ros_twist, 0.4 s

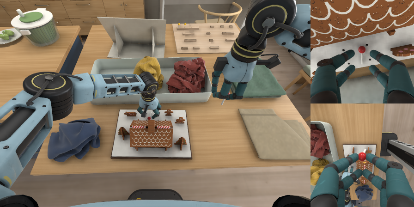R 400 -198 350, 0 0 -100, -100 0 0, 12, tips 19 -14 131, 19 14 130, -19 7 128, -19 -7 129. L 505 28 58, 1 0 -100, 24 97 0, 29, tips 19 23 131, 19 -23 131, -19 -23 131, -19 23 131. Base. Head 0 55. Camera 127 -1 685, 57 0 -82, 0 -100 0

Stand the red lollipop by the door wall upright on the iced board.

right_twist: {linear: {x: 0.000, y: 0.000, z: 0.000}, angular: {x: 0.00, y: 0.00, z: 0.00}}
right_gripper: {position: 0.000}
right_thumb: {thumb_x: 0.000, thumb_y: 0.000, thumb_z: 0.000}
right_index: {index_x: 0.000, index_y: 0.000, index_z: 0.000}
right_middle: {middle_x: 0.000, middle_y: 0.000, middle_z: 0.000}
right_ring: {ring_x: 0.000, ring_y: 0.000, ring_z: 0.000}
left_twist: {linear: {x: 0.001, y: -0.003, z: -0.032}, angular: {x: -0.01, y: -0.04, z: 0.01}}
left_gripper: {position: 0.029}
left_thumb: {thumb_x: 0.000, thumb_y: 0.000, thumb_z: 0.000}
left_index: {index_x: 0.000, index_y: 0.000, index_z: 0.000}
left_middle: {middle_x: 0.000, middle_y: 0.000, middle_z: 0.000}
left_ring: {ring_x: 0.000, ring_y: 0.000, ring_z: 0.000}
cmd_vel: {linear: {x: 0.000, y: 0.000}, angular: {z: 0.000}}
head: {pan: 0.00, tilt: 0.00}
